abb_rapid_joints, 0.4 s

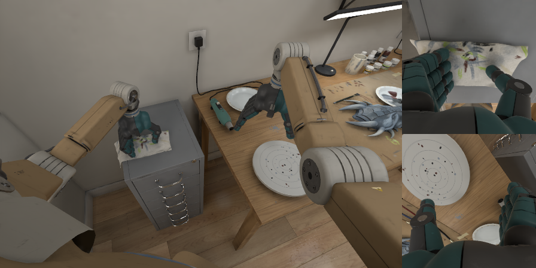R joints 64 -10 46 4 -105 -64, 637 23 166, 0 0 -100, 0 100 0, 156, tips 0 -96 181, 43 93 184, 14 93 184, -14 93 184, -43 93 184. L joints 14 40 83 -140 97 -45, 464 491 17, 0 0 -100, 71 -71 0, 79, tips 0 53 180, 43 -52 184, 14 -52 184, -14 -52 184, -43 -52 184. Torso joints 533. Camera 95 37 678, 60 27 -75, 42 -91 0
T_ROB_R: MoveAbsJ [64.4,-9.9,45.9,4.1,-104.7,-64.5], vmax, fine, tool0;
T_ROB_R: g_MoveTo 156.4;
T_ROB_R: Set_thumb [0.0,-95.8,180.6];
T_ROB_R: Set_index [42.7,92.9,183.7];
T_ROB_R: Set_middle [14.2,92.9,183.7];
T_ROB_R: Set_ring [-14.2,92.9,183.7];
T_ROB_R: Set_little [-42.7,92.9,183.7];
T_ROB_L: MoveAbsJ [13.7,40.2,83.3,-140.4,96.9,-45.3], vmax, fine, tool0;
T_ROB_L: g_MoveTo 79.0;
T_ROB_L: Set_thumb [0.0,52.9,180.0];
T_ROB_L: Set_index [42.7,-51.9,183.6];
T_ROB_L: Set_middle [14.2,-51.9,183.6];
T_ROB_L: Set_ring [-14.2,-51.9,183.6];
T_ROB_L: Set_little [-42.7,-51.9,183.6];
Set_torso [532.9];

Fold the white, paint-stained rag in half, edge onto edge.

T_ROB_R: MoveAbsJ [64.4,-9.9,45.8,4.1,-104.6,-64.5], vmax, fine, tool0;
T_ROB_L: MoveAbsJ [13.4,40.2,83.3,-140.5,96.9,-45.5], vmax, fine, tool0;
T_ROB_L: g_MoveTo 91.4;
T_ROB_L: Set_thumb [0.0,62.8,180.1];
T_ROB_L: Set_index [42.7,-53.6,183.2];
T_ROB_L: Set_middle [14.2,-54.0,183.0];
T_ROB_L: Set_ring [-14.2,-53.9,183.3];
T_ROB_L: Set_little [-42.7,-58.0,183.0];
